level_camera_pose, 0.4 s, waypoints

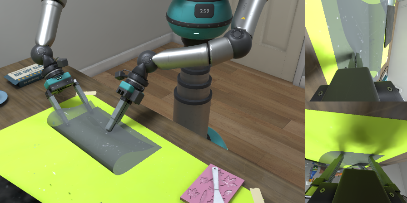R -236 628 885, 52 68 -52, 70 0 71, 80. L -123 625 818, -49 70 -51, -48 -71 -51, 2. Camera 643, 0 55 84, 100 0 0
R441657471552568448570500571080 L469656454451570449452429449002

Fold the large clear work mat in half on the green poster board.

R439657472550569448570503571079 L469660454452572450451431447000
